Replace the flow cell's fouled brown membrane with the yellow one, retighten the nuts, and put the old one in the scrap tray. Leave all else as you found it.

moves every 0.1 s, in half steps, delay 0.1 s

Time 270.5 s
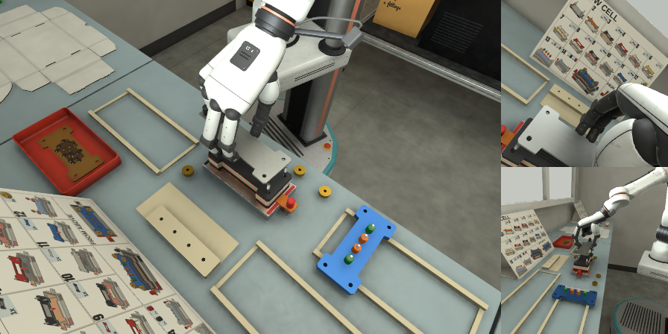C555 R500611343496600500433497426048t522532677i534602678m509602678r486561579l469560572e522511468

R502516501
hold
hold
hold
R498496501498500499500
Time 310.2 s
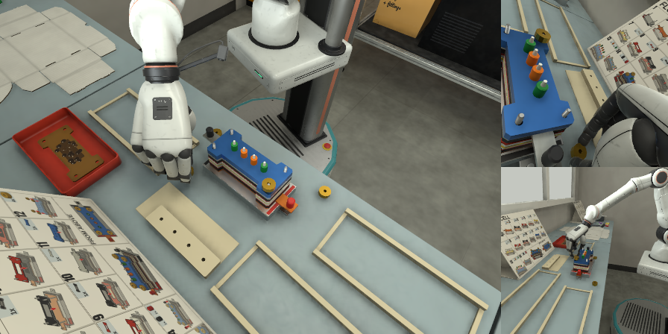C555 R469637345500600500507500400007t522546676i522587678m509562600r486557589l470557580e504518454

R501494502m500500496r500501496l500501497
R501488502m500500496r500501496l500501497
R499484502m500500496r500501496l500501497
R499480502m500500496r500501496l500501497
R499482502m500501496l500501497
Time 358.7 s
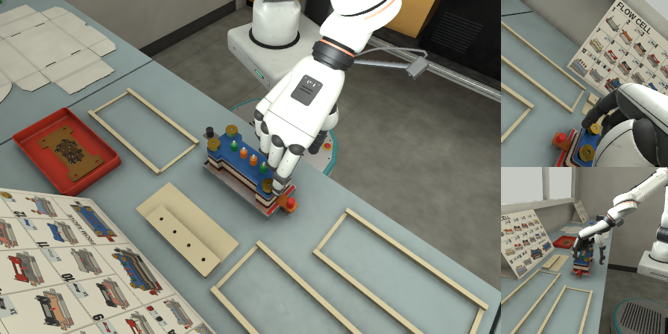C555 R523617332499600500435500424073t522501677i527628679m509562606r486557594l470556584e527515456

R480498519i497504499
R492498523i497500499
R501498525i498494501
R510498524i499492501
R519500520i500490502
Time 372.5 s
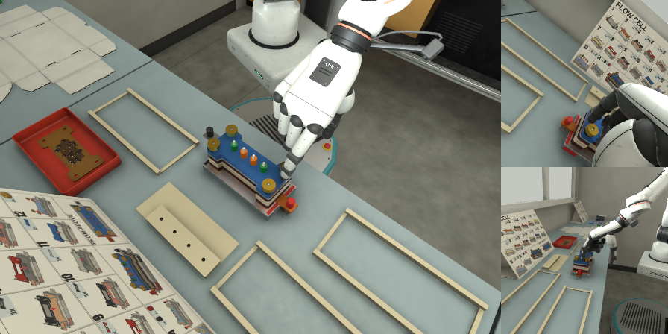C555 R532616342499600500434499425079t521501677i520640677m509562606r486557594l470556584e528512464

Ri501489502
Ri500488501
Ri500488501
hold
Ri499490501
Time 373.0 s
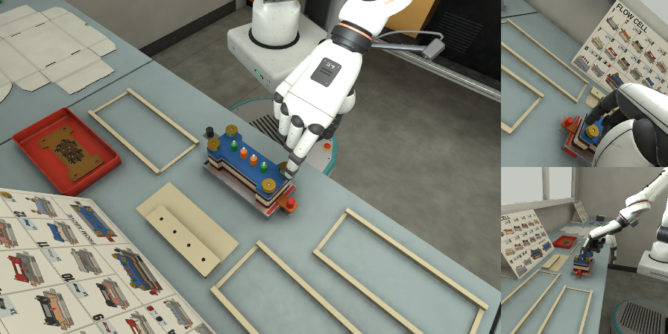C555 R532616342499600499435499424076t521501677i523634678m509562606r486557594l470556584e528512464

Ri498490501
hold
hold
R500490506i497491501
R498478508
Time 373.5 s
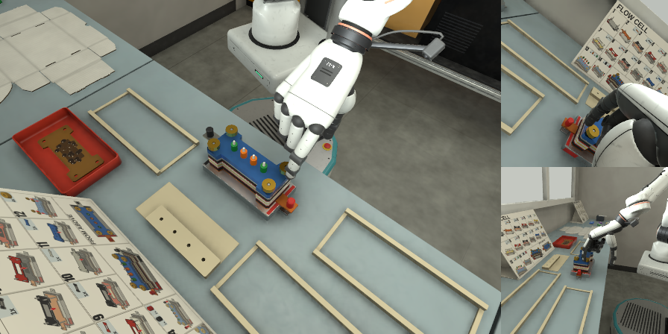C555 R532615342499600499435499424075t521501677i523632678m509562606r486557594l470556584e528512464

R492464506i497493500
R485458502i499500500
R475478499i501507500
R466508501i501508500
R477528502i501505499
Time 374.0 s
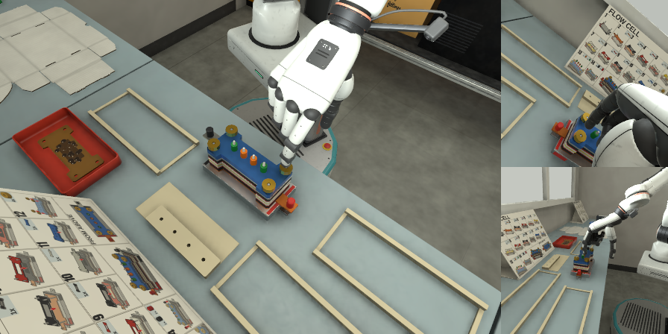C555 R528609342500600500434499424073t522501677i521629679m509562606r486557594l470556584e527512467

R491532502
R497530503
R499522504
R499512502
hold
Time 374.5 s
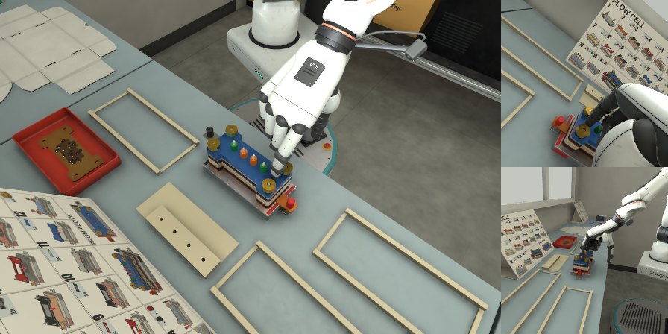C555 R526616342500600500434500425074t521501677i521632678m509562606r486557594l470556584e526512465

hold
hold
R503500519
R505502535
R511500534
R518498526i500495501
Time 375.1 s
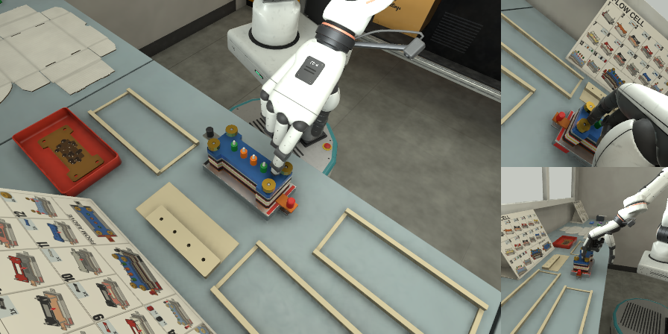C555 R527617346499600499434499425077t521501677i521636677m509562606r486557594l470556584e526512467

R524498519i501492502
R528498512i503490502
R529498500i505489503
R527500491i505493502
R524500480
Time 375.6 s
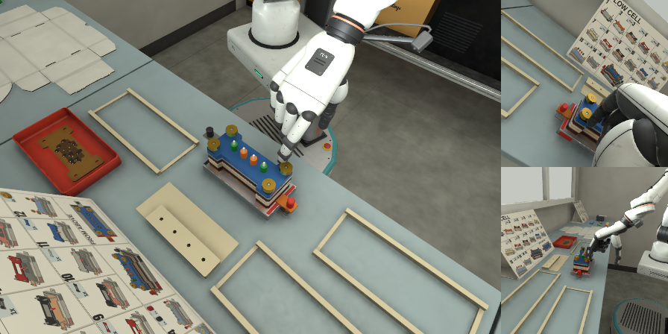C555 R532617350499600500433499426075t521501677i516632678m509562606r486557594l470556584e527511469

R516500471i507501500
R501500473i502504499
R488496474i500506499
R479498480i498508499
R469498483i498514499
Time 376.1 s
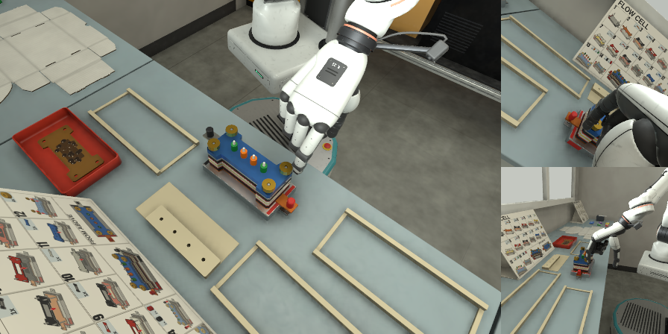C555 R535617344499600500434500425069t521501677i524620679m509562606r486557594l470556584e528513464

R458500493i498521498
R453500506i497522497
R468498512i496511497
Ri498501500
Ri499497501
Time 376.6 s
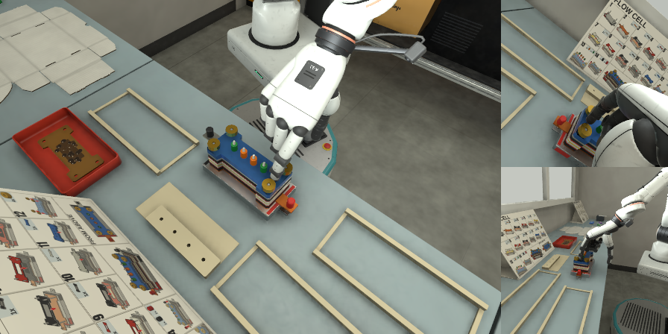C555 R526617342500600500435500424077t521501677i522638677m509562606r486557594l470556584e526512464

Ri500495501
R499500504i501495501
R500498516
R504496532
R510496532i500499500
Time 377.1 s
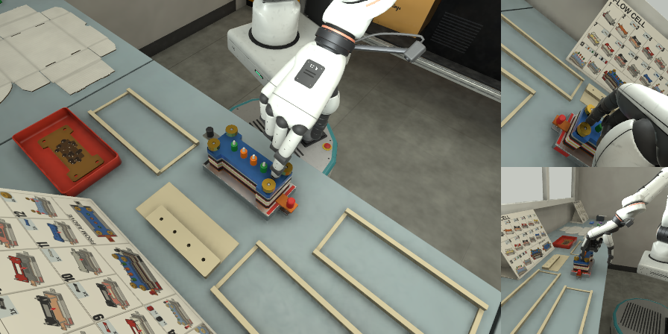C555 R526617344500600500434500425075t521501677i521633678m509562606r486557594l470556584e526512465

R518498526i500496500
R524498517i501492501
R530498510i502490502
R532498498i505488502
R528498487i506490502
